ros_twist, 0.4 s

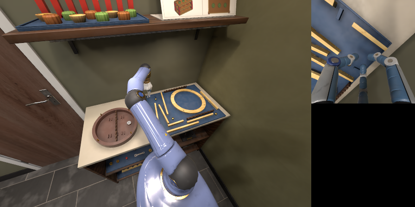R 665 -28 927, 4 0 -100, 99 10 4, 26, tips 0 -21 146, 18 10 146, -18 11 147. Base. Camera 16 124 1530, 65 -23 -73, -33 -94 0

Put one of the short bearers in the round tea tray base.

twist: {linear: {x: 0.018, y: -0.033, z: -0.033}, angular: {x: 0.01, y: -0.01, z: -0.17}}
gripper: {position: 0.026}
thumb: {thumb_x: 0.000, thumb_y: 0.000, thumb_z: 0.000}
index: {index_x: 0.000, index_y: 0.000, index_z: 0.000}
middle: {middle_x: 0.000, middle_y: 0.000, middle_z: 0.000}
cmd_vel: {linear: {x: 0.000, y: 0.000}, angular: {z: 0.000}}
